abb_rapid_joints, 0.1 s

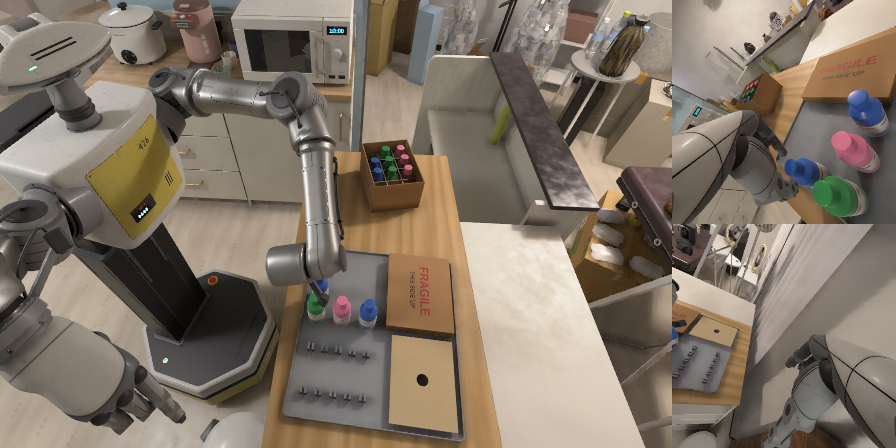R joints 83 106 -47 110 -85 86 -140, 474 -408 430, 0 0 -100, 98 -20 0, 71, tips 9 -10 133, 17 108 136, 6 47 81, -11 43 72. L joints 106 15 -104 71 -80 101 -44, 558 -23 128, -20 7 -98, -34 -94 1, 23, tips 14 -23 134, 16 -78 136, 7 -46 80, -11 -44 71. Torso joints 735. Base. Camera 737 -447 900, -19 59 -78, 95 30 0
T_ROB_R: MoveAbsJ [82.7,106.5,-47.3,110.5,-84.5,86.4,-139.7], vmax, fine, tool0;
T_ROB_R: g_MoveTo 71.4;
T_ROB_R: Set_thumb [8.7,-10.2,133.0];
T_ROB_R: Set_index [16.7,107.7,135.6];
T_ROB_R: Set_middle [6.5,47.2,80.6];
T_ROB_R: Set_ring [-10.6,43.2,71.7];
T_ROB_L: MoveAbsJ [106.3,15.3,-104.2,70.9,-79.6,100.6,-44.5], vmax, fine, tool0;
T_ROB_L: g_MoveTo 22.8;
T_ROB_L: Set_thumb [14.1,-23.4,134.0];
T_ROB_L: Set_index [16.4,-78.3,135.6];
T_ROB_L: Set_middle [6.6,-46.4,80.2];
T_ROB_L: Set_ring [-10.9,-43.6,71.1];
Set_torso [734.9];
Set_base [0.0,0.0,0.0];

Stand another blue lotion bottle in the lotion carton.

T_ROB_R: MoveAbsJ [82.6,106.5,-47.3,110.5,-84.5,86.4,-139.7], vmax, fine, tool0;
T_ROB_R: g_MoveTo 71.9;
T_ROB_R: Set_thumb [8.8,-9.9,133.1];
T_ROB_R: Set_index [17.2,112.3,134.4];
T_ROB_R: Set_middle [6.2,47.4,81.4];
T_ROB_R: Set_ring [-10.7,43.2,71.5];
T_ROB_L: MoveAbsJ [105.5,14.7,-104.7,70.7,-80.4,99.9,-43.6], vmax, fine, tool0;
T_ROB_L: g_MoveTo 22.6;
T_ROB_L: Set_thumb [14.7,-23.2,134.1];
T_ROB_L: Set_index [16.3,-78.5,135.6];
T_ROB_L: Set_middle [6.5,-46.7,79.8];
T_ROB_L: Set_ring [-10.9,-43.9,70.4];
